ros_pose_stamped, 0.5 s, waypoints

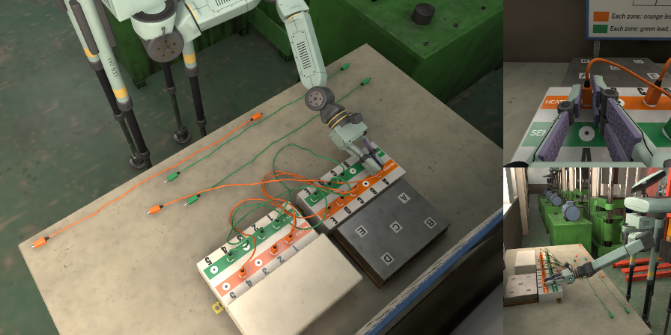R 871 273 87, 98 0 -20, 0 -100 0, 13. Base. Camera 1114 -344 1009, -41 32 -86, 60 80 1
pose: {position: {x: 0.8710, y: 0.2731, z: 0.0867}, orientation: {x: -0.776, y: -0.002, z: -0.631, w: 0.001}}
gripper: {position: 0.0131}
base: {forward: 0.0000, left: 0.0000, turn_left: 0.000}

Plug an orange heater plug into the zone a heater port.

pose: {position: {x: 0.8702, y: 0.2727, z: 0.0879}, orientation: {x: -0.775, y: -0.001, z: -0.631, w: 0.002}}
gripper: {position: 0.0281}
base: {forward: -0.0001, left: 0.0000, turn_left: 0.000}
